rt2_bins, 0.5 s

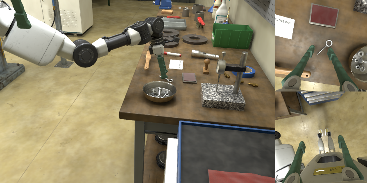R 353 28 419, 0 0 -100, 0 -100 0, 124. L 688 685 31, 26 1 -97, 5 -100 0, 51. Camera 728 -476 593, -13 85 -50, 99 16 1

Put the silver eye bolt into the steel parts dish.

0 128 128 128 128 128 128 0 125 127 115 128 128 124 151
